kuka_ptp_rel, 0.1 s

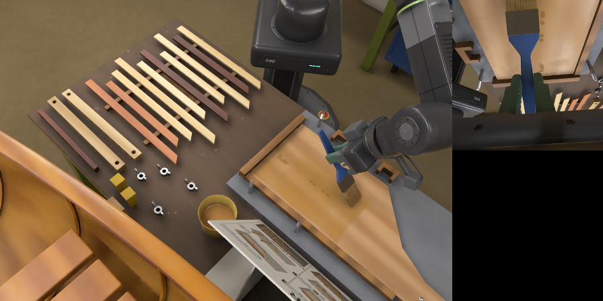R joints -22 48 67 -15 89 -29, 578 77 133, -27 -38 -88, 81 -59 0, 15. Torso joints 447. Base. Camera 1040 -97 846, -52 -6 -85, -14 99 2

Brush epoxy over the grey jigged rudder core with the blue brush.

PTP_REL {A1 0.94, A2 -1.36, A3 2.70, A4 -0.41, A5 -1.51, A6 -0.45}
GRIP(0.0)
